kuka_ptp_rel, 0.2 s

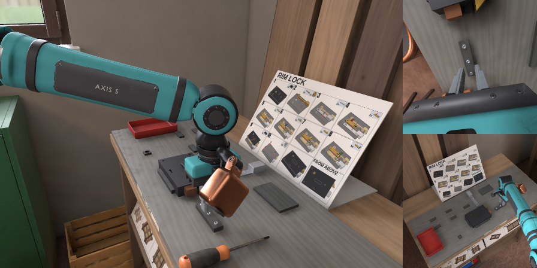R joints 20 9 97 0 74 68, 698 -233 69, 0 0 -100, 100 4 0, 24. Camera 464 -708 478, 37 84 -41, 92 -40 0

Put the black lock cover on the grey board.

PTP_REL {A1 -2.98, A2 -0.99, A3 0.27, A4 0.00, A5 0.73, A6 2.98}
